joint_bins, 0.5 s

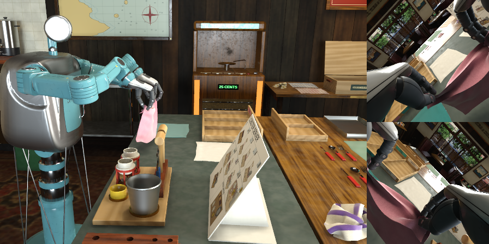R joints 95 33 -80 118 49 -90 77, 510 -88 227, 13 1 -99, 99 7 13, 0, tips 16 35 123, 21 51 124, 5 48 126. L joints 75 27 -58 118 36 -103 63, 510 86 220, 14 -1 -99, -99 7 -14, 3, tips 13 -41 123, 23 -51 126, 4 -67 124. Torso joints 324. Base. Camera 747 -1573 601, -5 96 -28, 100 5 1

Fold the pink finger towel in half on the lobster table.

118 133 123 133 119 132 133 0 128 128 128 128 128 128 128 128 128 126 126 123 123 132 128 133 0 128 128 128 128 128 128 128 128 128 128 128 128 128
